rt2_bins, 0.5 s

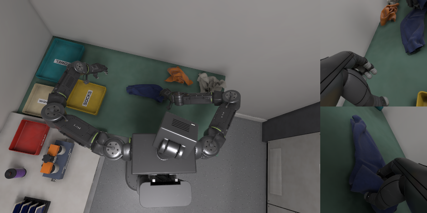R 449 -56 22, 4 3 -100, 75 66 5, 5, tips 13 30 104, 18 48 105, 3 48 105, -11 45 103, -23 45 92. L 553 347 132, 5 -7 -100, -54 84 -9, 45, tips 13 -10 104, 18 -68 105, 3 -68 105, -10 -68 102, -23 -70 92. Base. Camera 6 103 1213, 30 -11 -95, -2 -99 11

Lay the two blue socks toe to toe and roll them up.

0 132 132 135 87 172 131 255 128 129 128 128 126 127 129 127 128 128 126 128 128 127 128 128 128 128 128 128 128 112 128 128 128 128 128 128 128 128 128 128 128 128 128 128 128 128 128 128
